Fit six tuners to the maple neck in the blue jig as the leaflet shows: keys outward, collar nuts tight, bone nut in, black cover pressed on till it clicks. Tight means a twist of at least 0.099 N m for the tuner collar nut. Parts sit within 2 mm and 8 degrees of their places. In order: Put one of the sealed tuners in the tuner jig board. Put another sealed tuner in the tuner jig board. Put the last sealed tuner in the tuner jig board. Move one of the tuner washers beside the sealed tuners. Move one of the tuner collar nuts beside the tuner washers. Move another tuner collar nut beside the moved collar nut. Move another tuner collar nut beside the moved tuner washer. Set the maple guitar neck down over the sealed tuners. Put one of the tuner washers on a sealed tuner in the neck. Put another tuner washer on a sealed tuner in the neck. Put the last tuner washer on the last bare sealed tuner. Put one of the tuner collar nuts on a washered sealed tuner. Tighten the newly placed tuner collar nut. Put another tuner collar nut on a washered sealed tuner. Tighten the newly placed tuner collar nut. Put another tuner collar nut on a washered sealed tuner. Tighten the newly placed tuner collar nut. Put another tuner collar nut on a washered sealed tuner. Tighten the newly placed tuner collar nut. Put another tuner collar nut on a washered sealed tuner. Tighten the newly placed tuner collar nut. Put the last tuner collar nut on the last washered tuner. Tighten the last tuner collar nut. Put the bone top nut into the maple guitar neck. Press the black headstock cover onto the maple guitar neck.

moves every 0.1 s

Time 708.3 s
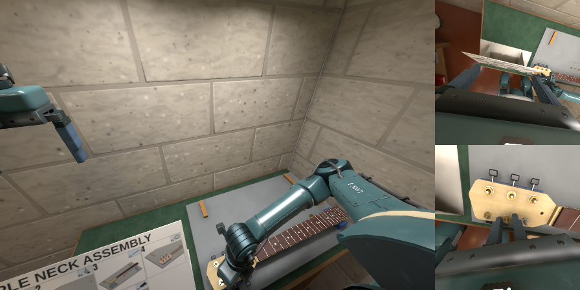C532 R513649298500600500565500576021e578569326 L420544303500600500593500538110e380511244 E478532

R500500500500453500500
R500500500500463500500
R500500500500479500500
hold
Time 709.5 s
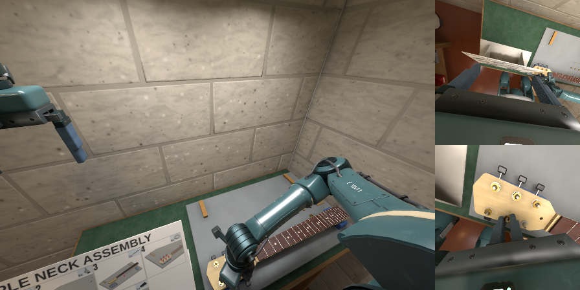C532 R513649297500600500567500575012e578569326 L420544303500600500593500538110e380511244 E478532

R499500501499556500500
R499499501499556500504
R500499501500557500500
R500499502500557499500
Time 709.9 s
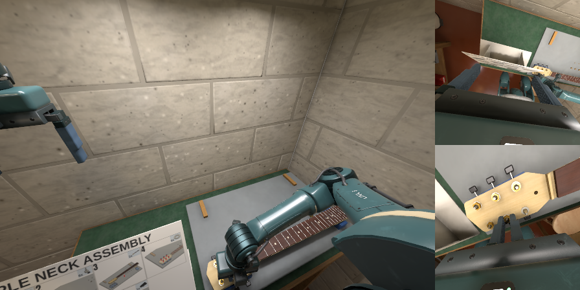C532 R513649297500600500600500504012e581575322 L420544303500600500593500538110e380511244 E478532

R500500502500557499500
R500500502500556500500
R500499502500556500500e506510491
R500499501499556500500
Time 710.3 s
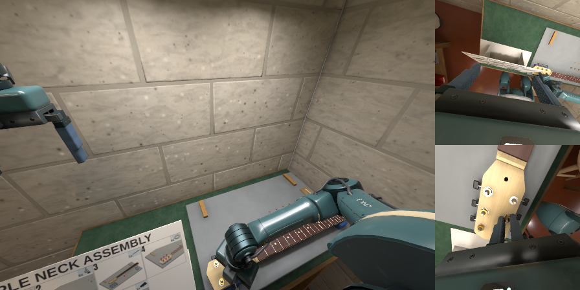C532 R513649297500600500572500430012e584580318 L420544303500600500593500538110e380511244 E478532

R500499501499556499500
R500499501499556499500
R501499500500557499500
R501499500500557500500
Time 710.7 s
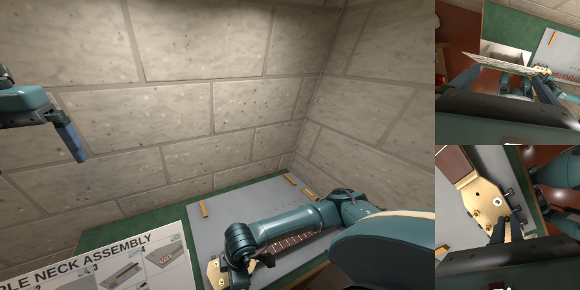C532 R513649298500600500498500400012e585586313 L420544303500600500593500538110e380511244 E478532

R500499500499556500500
R500499499499556500500
R500499499499556500500e502511488
R500499499499556500500
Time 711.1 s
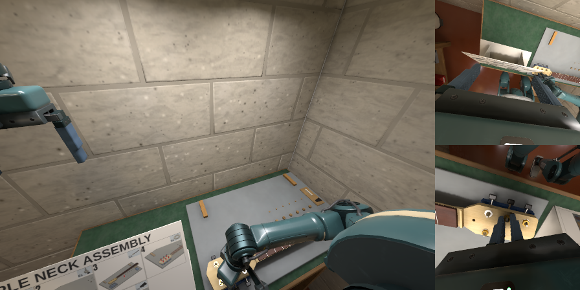C532 R513649298500600500427500432012e587591307 L420544303500600500593500538110e380511244 E478532

R499499499498555500500
R499499499498556500500
R498498499499556501500
R498498499499556501500
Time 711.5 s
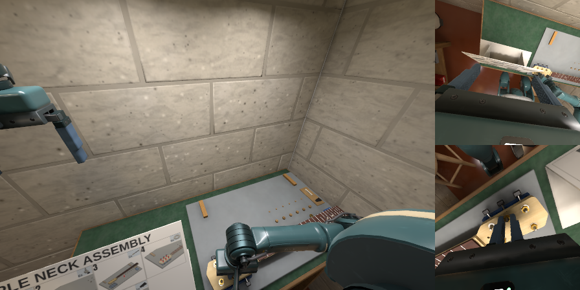C532 R513649298501600500400501505012e587597300 L420544303500600500593500538110e380511244 E478532

R497498499499555501500
R497498499499547501500
R497498499499535501515e498508489
R497499499499512502509
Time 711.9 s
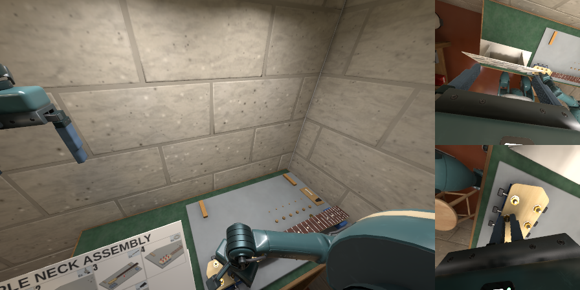C532 R513649297501600500421501561017e587602294 L420544303500600500593500538110e380511244 E478532

R497499499500489502500
R499500500501466500500
R500500500501450500500
R500501500501443500500
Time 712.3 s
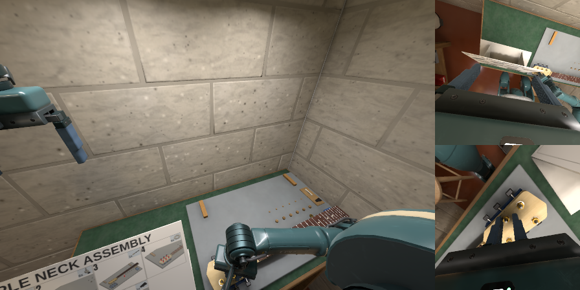C532 R513649298500600500401500512021e587599298 L420544303500600500593500538110e380511244 E478532

R500501499501442500500
R500500499501442500500
R501500500501441500500
R501500500501442500500
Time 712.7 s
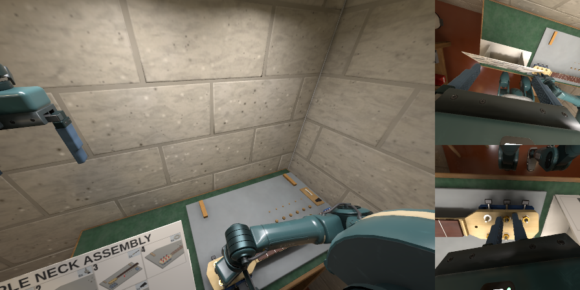C532 R513649297500600500425500434021e587593305 L420544303500600500593500538110e380511244 E478532

R501500500501442500500
R501500500501442500500
R500500500501442500500
R500500500501442500500
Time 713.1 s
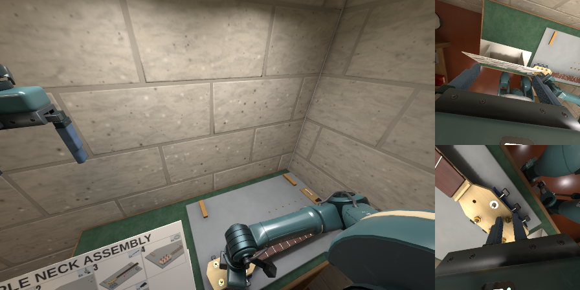C532 R513649298500600501498501400021e586587311 L420544303500600500593500538110e380511244 E478532

R500500499500442500500
R501500499500442500500
R501500500501442500500
R501500500501441500500e494484514
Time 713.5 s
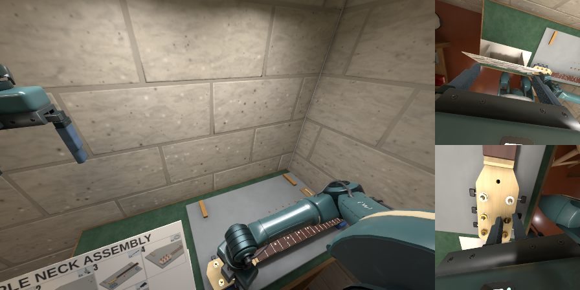C532 R513649297500600500573500432021e584582316 L420544303500600500593500538110e380511244 E478532

R500500500501442500500
R500500500500442501500
R500500500500443500500
R501500500501451500500
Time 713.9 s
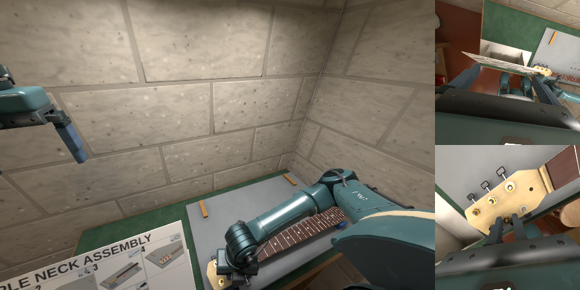C532 R513649297500600500600500506021e581576321 L420544303500600500593500538110e380511244 E478532

R500500500501460500500
R501500500500476500500
R500500500
hold
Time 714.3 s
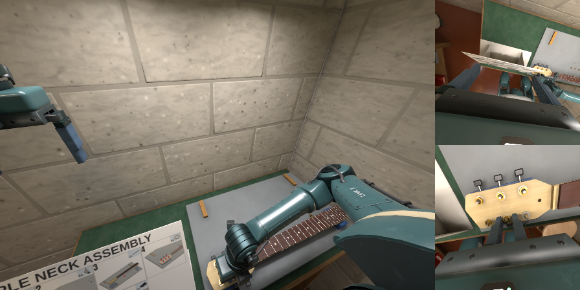C532 R513649297500600500594500535021e580573323 L420544303500600500593500538110e380511244 E478532

hold
R500500500500508500479
R500500500500519500500
R500499500499534500500
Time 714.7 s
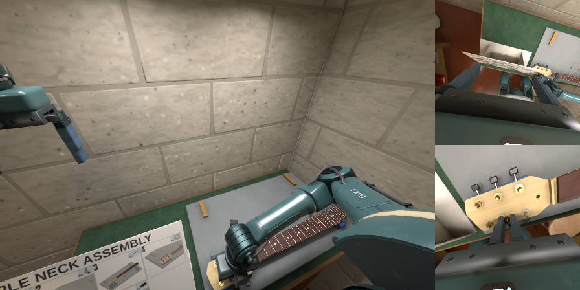C532 R513649297500600500599500517012e580574322 L420544303500600500593500538110e380511244 E478532

R500500500499547500500
R500500500499554500500
R500499500499555500500e505511491
R500499500499556500500
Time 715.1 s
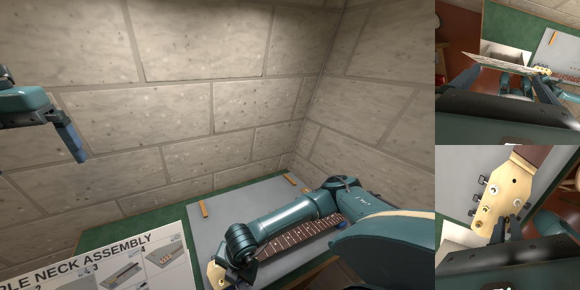C532 R513649297500600500583500444012e583579319 L420544303500600500593500538110e380511244 E478532

R500499500499556500500
R500499500499556500500
R500499500499555500500
R499499500499556500500
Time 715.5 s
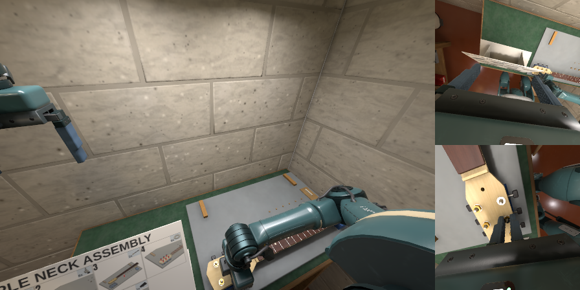C532 R513649297500600500518500402012e585584314 L420544303500600500593500538110e380511244 E478532

R499499500499555500500
R499499500499555500500e503510489
R499499500499555500500
R499499500499556500500
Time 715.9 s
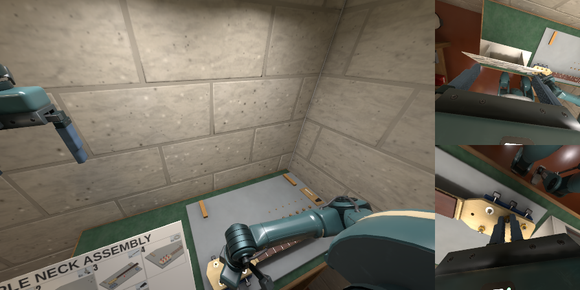C532 R513649297501600500443500418012e586589309 L420544303500600500593500538110e380511244 E478532

R499499500499556501500
R498499500499556501500
R498499500499554501500
R498499500499546501500
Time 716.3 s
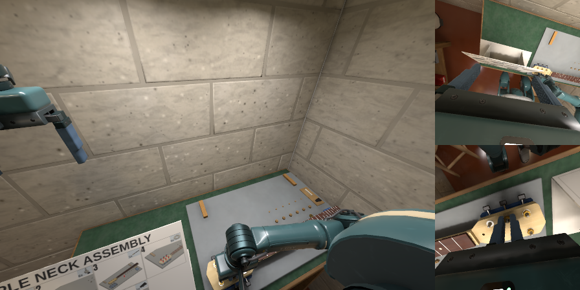C532 R513650297501600500402501482012e587595302 L420544303500600500593500538110e380511244 E478532

R498499500499535501500
R498499500499520501500e499503497
R498499500500508501500
hold
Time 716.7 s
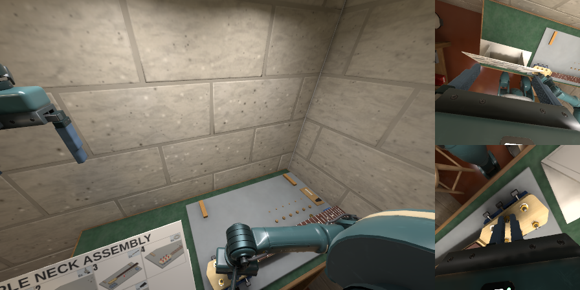C532 R513649297501600500400501507012e588597300 L420544303500600500593500538110e380511244 E478532

hold
R500500500500500500500
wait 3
R500500500500500500514
R500500500500500500510
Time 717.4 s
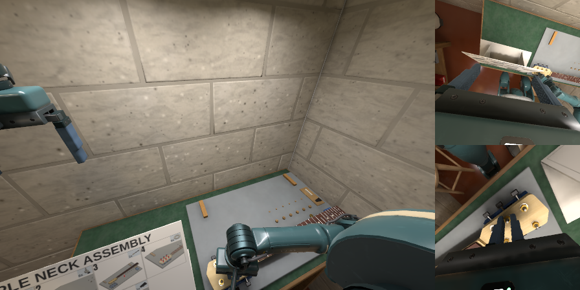C532 R514649297501600500400501507018e588597300 L420544303500600500593500538110e380511244 E478532

hold
hold
R500500500
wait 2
R499493500
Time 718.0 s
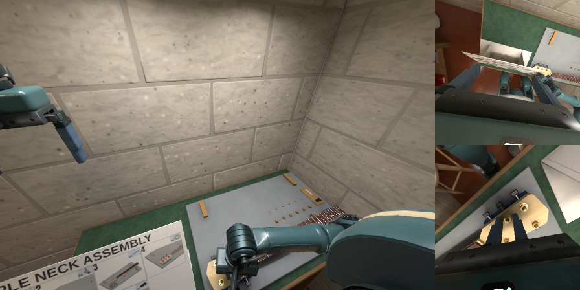C532 R514649297501600500400501507022e588597300 L420544303500600500593500538110e380511244 E478532

R499486501
R505479504500498501500
R515477509500496500500
R529480516500493500500
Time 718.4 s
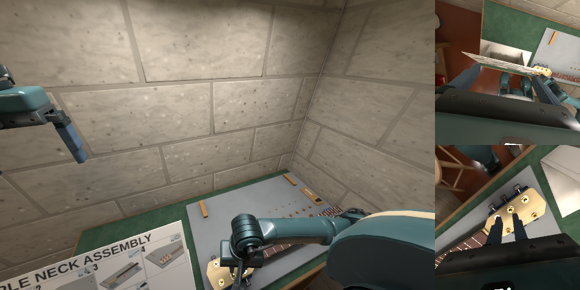C532 R517641300500600500400500503022e590593302 L421544303500600500593500538110e380511244 E478532

R540486523500491500500
R547490527500490500500
R549493528500489500500
R549495528500489500500
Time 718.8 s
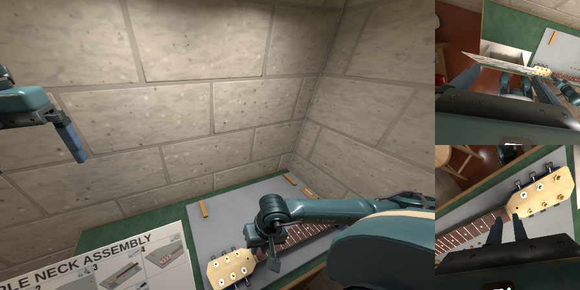C532 R537636311500600500401500488022e608575300 L420544303500600500593500538110e380511244 E478532

R548497528500489499500
R548499528500489499500
R549500528500489500500
R550500529501489500500
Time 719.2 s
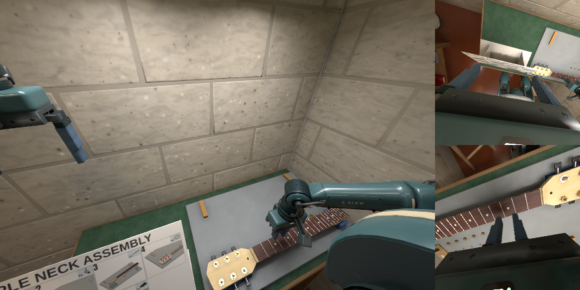C532 R557635323500600500404500472022e619554293 L420544303500600500593500538110e380511244 E478532

R549500529501489500500
R549502528500488500500
R549503528500488500500
R549504529501488499500
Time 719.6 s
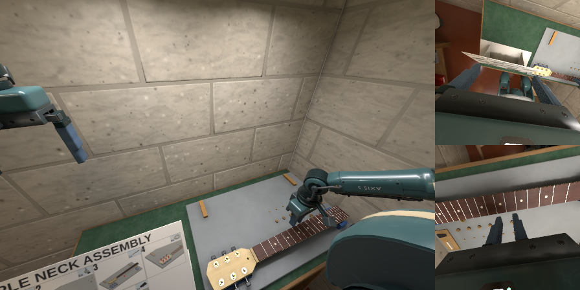C532 R578636334500600500410499457022e621542289 L420544303500600500593500538110e380511244 E478532

R549505529501489499500
R548506527500489499500
R547507526500489500500
R542509524501490500500
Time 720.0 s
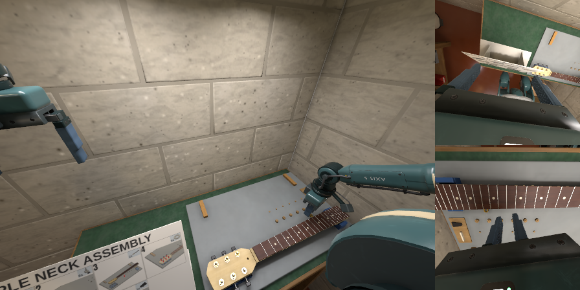C532 R597638346499600500417499444022e622541289 L420544303500600500593500538110e380511244 E478532

R537510522501491499500
R528511517500493499500
R520511513500495500500
R512511507500497500500
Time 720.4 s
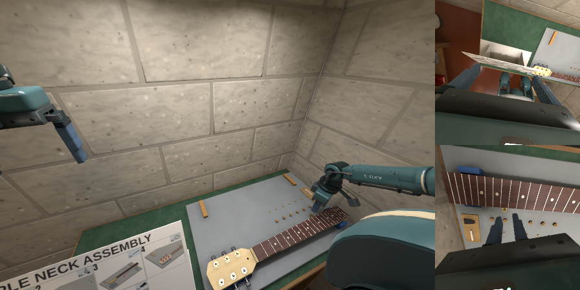C532 R608642352499600500423499436022e621546290 L420544303500600500593500538110e380511244 E478532

R506510503
R501506501501499499500
hold
R500500500
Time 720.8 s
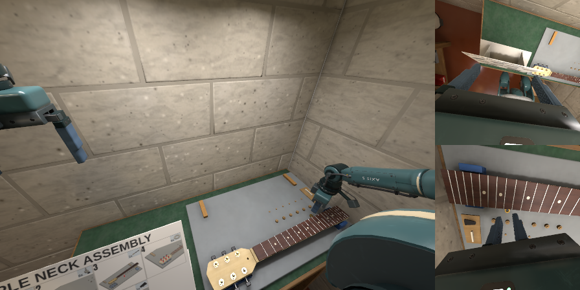C532 R609645353500600500424500435022e620548291 L420544303500600500593500538110e380511244 E478532

hold
R500500500500501500503
R500501500500507500500
R500502500499514500496
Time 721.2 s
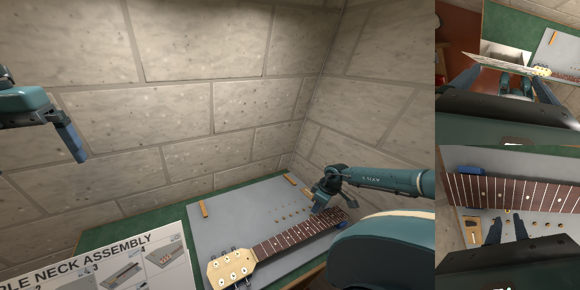C532 R609645352500600500420500441024e620548291 L420544303500600500593500538110e380511244 E478532

R500503499499517500500
R500504500500517500500
R500507499500511500500
R500511500
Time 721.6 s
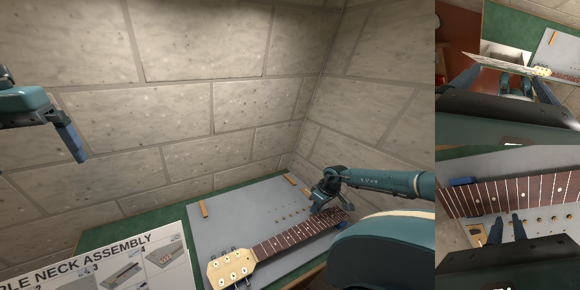C532 R609647352500600500410500457021e620550292 L420544303500600500593500538110e380511244 E478532

R500514500
R500515500
R500514500
R500511500
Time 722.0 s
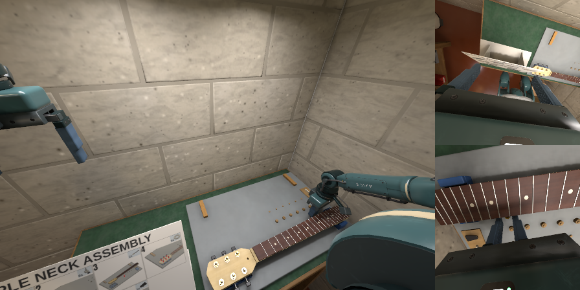C532 R609653352500600500410500457021e619554293 L420544303500600500593500538110e380511244 E478532

R500506500
hold
R500500500
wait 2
R500502500
R500504500
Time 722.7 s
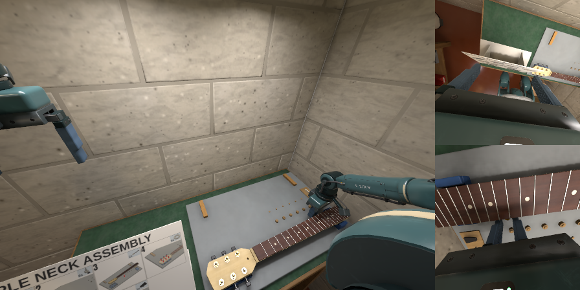C532 R609654352500600500410500457021e619555293 L420544303500600500593500538110e380511244 E478532

R500506500
R500506500
R500506500
R500505500
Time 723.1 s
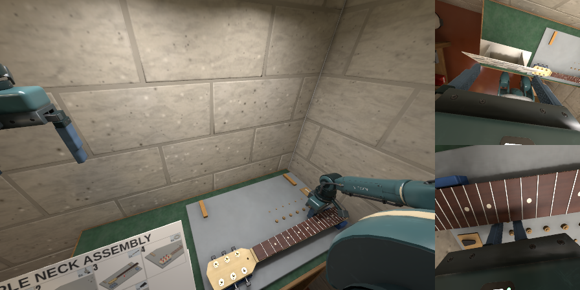C532 R609657352500600500410500457021e618557293 L420544303500600500593500538110e380511244 E478532

R500505500
R500505500
R500500500
hold
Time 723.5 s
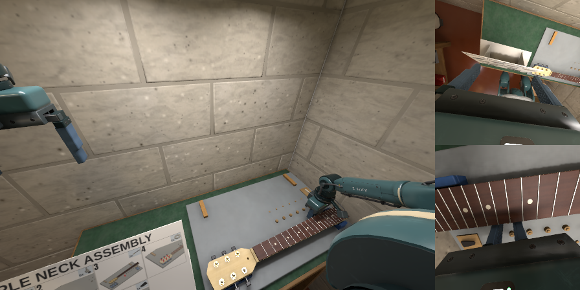C532 R611659349500600500410500457021e620559290 L422545299500600500592500538110e382513240 E478532

hold
hold
hold
hold
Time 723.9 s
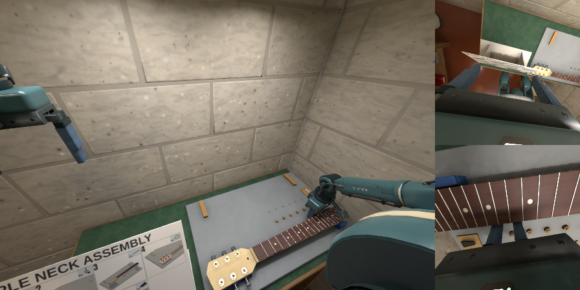C532 R609657352500600500410500457021e618558293 L420544303500600500593500538110e380511244 E478532

R500500500500500500488
hold
hold
R500500500500500500495
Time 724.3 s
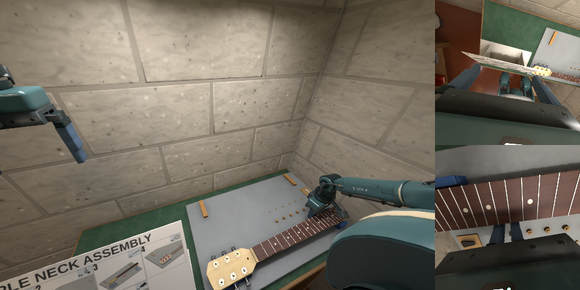C532 R609657352500600500410500457013e618558293 L420544303500600500593500538110e380511244 E478532

hold
hold
R500494500500500500504
R499487499500499500500
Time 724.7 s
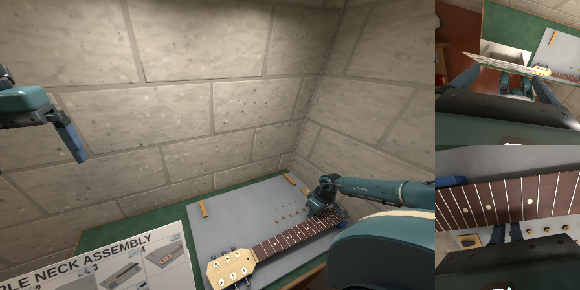C532 R609657352500600500410500457012e618557293 L420544303500600500593500538110e380511244 E478532

R496476498500495500500
R492468495500489500500
R485463490500478501500
R476464485500467501500
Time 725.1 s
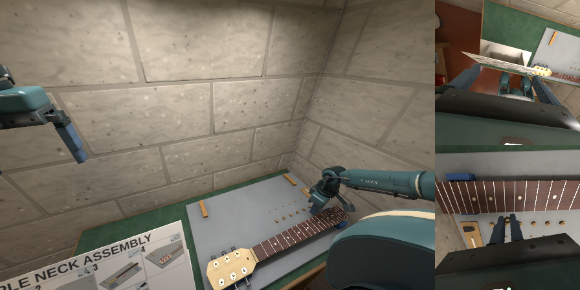C532 R606645350500600500418500442012e621547291 L420544303500600500593500538110e380511244 E478532

R469467481500458500500
R464471478500452500500
R462477477500449501500
R462482477500448501500
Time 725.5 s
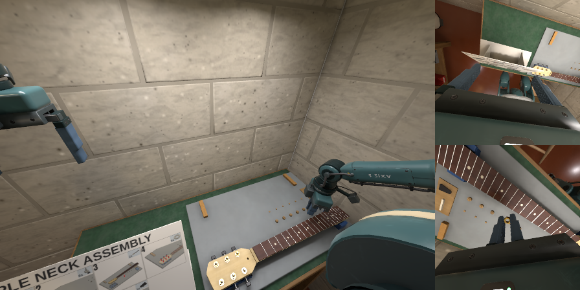C532 R591632342500600500471500404012e622536287 L420544303500600500593500538110e380511244 E478532

R462486477500449501500
R462488477501449500500
R462491478501449500500
R462493477500449500500
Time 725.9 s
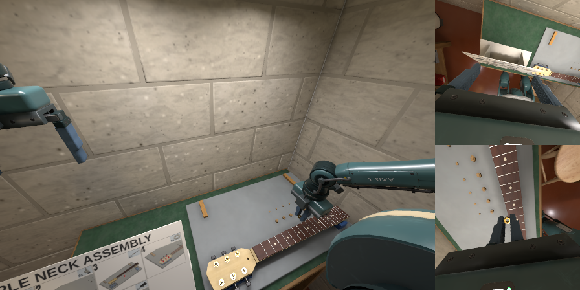C532 R576627332501600501544500410012e622535287 L420544303500600500593500538110e380511244 E478532

R462494477500449501500
R462496477500448501500
R462498477500448500500
R461500478501448500500
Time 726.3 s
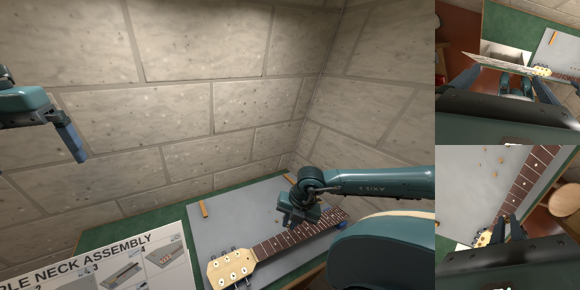C532 R560626323500600500593500464012e621543290 L420544303500600500593500538110e380511244 E478532

R462501478501449501500
R462503478501449501500
R462505477501449500500
R462507478501449500500e476548517
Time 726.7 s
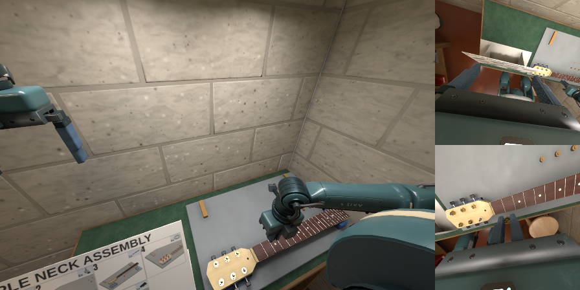C532 R544627314500600500593500536012e616562295 L420544303500600500593500538110e380511244 E478532

R462510478501449500500e472545517
R463514478501449500500
R466519479501453500500
R471522482501460501500
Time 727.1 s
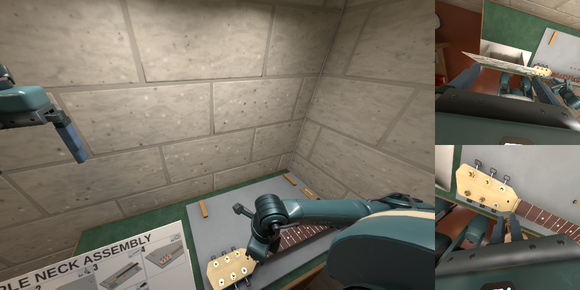C532 R529633305500600500546500589012e603580302 L420544303500600500593500538110e380511244 E478532

R479523488501472501500
R487522492500482500500
R493518496500491500500
R497512498
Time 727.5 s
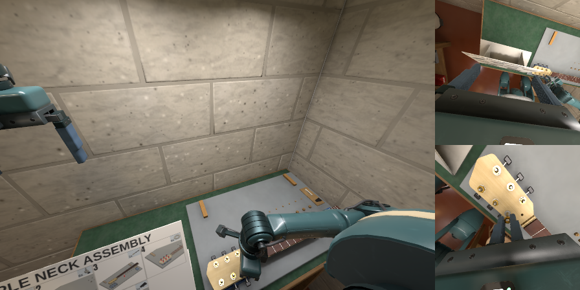C532 R522642301500600500518500598012e597587303 L420544303500600500593500538110e380511244 E478532

R500506499
R500502500500500500500
hold
hold
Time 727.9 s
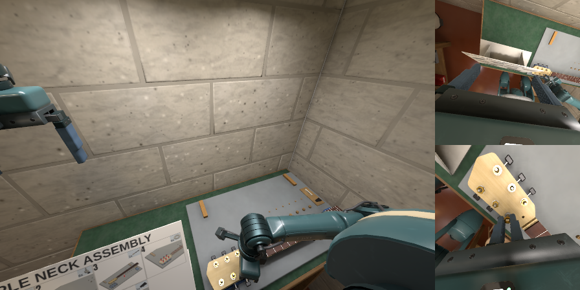C532 R522644301500600500517500598012e597587302 L420544303500600500593500538110e380511244 E478532

R501500500
R501502500
R502504500
R502505500
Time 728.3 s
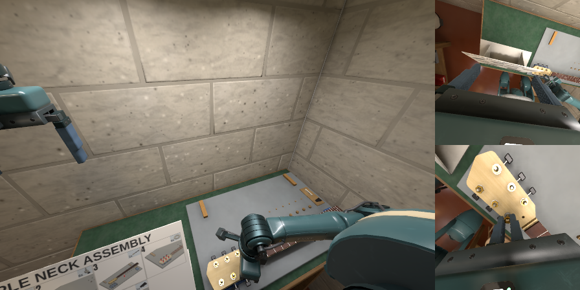C532 R523645301500600500518500598012e597587302 L420544303500600500593500538110e380511244 E478532

R501506500
R500506500
R500506500
R500505500
